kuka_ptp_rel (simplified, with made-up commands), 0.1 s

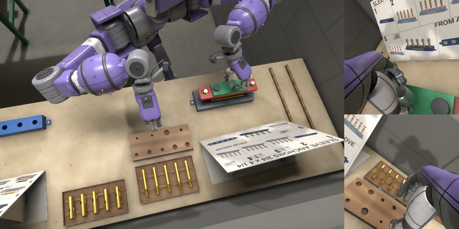R joints 154 65 -88 128 -98 101 -101, 452 -243 204, 0 0 -100, 94 -35 0, 46, tips 15 17 124, 24 77 125, 6 78 125, -10 41 66. L joints 152 40 -97 121 78 -95 99, 494 116 158, 0 -1 -100, -93 -36 1, 38, tips 15 -20 124, 24 -73 125, 6 -73 125, -10 -40 66. Torso joints 322. Base. Camera 657 -340 920, -23 21 -95, 56 82 4

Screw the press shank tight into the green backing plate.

R: PTP_REL {A1 0.18, A2 -0.11, A3 0.11, A4 -0.19, A5 0.15, A6 0.13, A7 -0.10}
L: PTP_REL {A1 0.89, A2 -3.51, A3 -1.46, A4 -3.63, A5 3.69, A6 -3.91, A7 8.82}
L: GRIP(38.4)
SET_torso({t1 -1.6})
